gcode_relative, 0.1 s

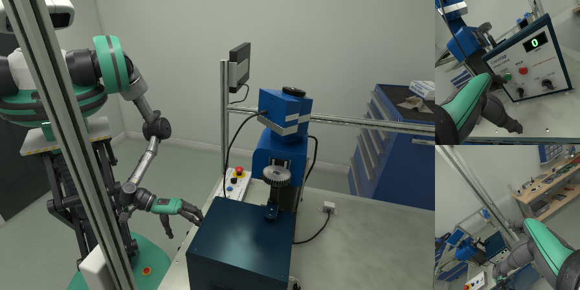R 439 -37 1373, -11 88 -47, 99 8 -7, 96, tips 15 -12 123, 21 106 124, 4 106 125, -13 107 122, -28 104 102. L 413 295 849, 35 35 -87, -38 -79 -48, 96, tips 15 12 123, 21 -105 124, 4 -107 125, -12 -107 121, -28 -105 102. Camera 963 162 1491, -79 37 -50, 43 90 -2

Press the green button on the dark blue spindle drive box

T2 G91 G1 X0.0 Y0.0 Z0.0 A0.0 B-0.1 C0.1 S96.0
